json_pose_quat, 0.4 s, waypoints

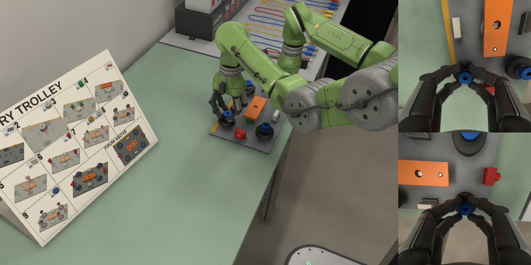R 403 -285 56, 0 0 -100, 8 -100 0, 11, tips 18 -12 147, 18 14 147, -18 12 147, -18 -13 147. L 525 -111 56, -1 0 -100, -99 10 1, 13, tips 19 14 147, 18 -15 146, -18 -13 147, -18 14 147. Base. Camera 235 685 785, 31 -65 -69, -90 -44 0
{"right": {"position": [0.403, -0.285, 0.056], "rotation": [0.001, -0.999, -0.038, 0.001], "gripper": 0.011, "thumb": [0.018, -0.012, 0.147], "index": [0.018, 0.014, 0.147], "middle": [-0.018, 0.012, 0.147], "ring": [-0.018, -0.013, 0.147]}, "left": {"position": [0.525, -0.111, 0.056], "rotation": [0.002, 0.671, -0.742, -0.002], "gripper": 0.013, "thumb": [0.019, 0.014, 0.147], "index": [0.018, -0.015, 0.146], "middle": [-0.018, -0.013, 0.147], "ring": [-0.018, 0.014, 0.147]}, "base": [0.000, 0.000, 0.000]}

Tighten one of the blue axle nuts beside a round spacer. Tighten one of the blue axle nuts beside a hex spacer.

{"right": {"position": [0.402, -0.285, 0.056], "rotation": [0.002, -0.985, 0.171, 0.002], "gripper": 0.010, "thumb": [0.018, -0.011, 0.146], "index": [0.018, 0.016, 0.147], "middle": [-0.018, 0.005, 0.147], "ring": [-0.018, -0.005, 0.147]}, "left": {"position": [0.525, -0.110, 0.055], "rotation": [-0.001, 0.676, -0.737, 0.001], "gripper": 0.001, "thumb": [0.019, 0.006, 0.147], "index": [0.018, -0.009, 0.146], "middle": [-0.018, -0.006, 0.147], "ring": [-0.018, 0.007, 0.147]}}
